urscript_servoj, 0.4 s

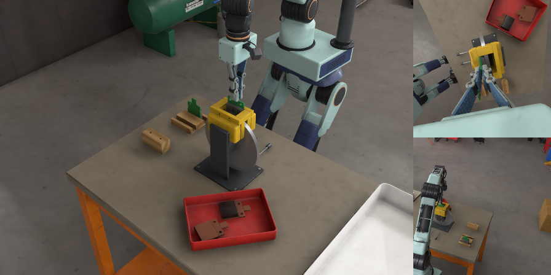R joints -11 31 15 75 -8 75 -70, 555 195 1083, 0 0 -100, 100 10 0, 4. Torso joints 355. Camera 1369 984 1839, -51 -58 -63, -74 67 -2
servoj([-0.1945, 0.5445, 0.2536, 1.3029, -0.1380, 1.3087, -1.2177])
rq_move(247)
set_torso([0.355])

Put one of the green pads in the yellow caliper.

servoj([-0.2183, 0.5545, 0.2141, 1.3435, -0.1203, 1.2531, -1.2286])
rq_move(255)
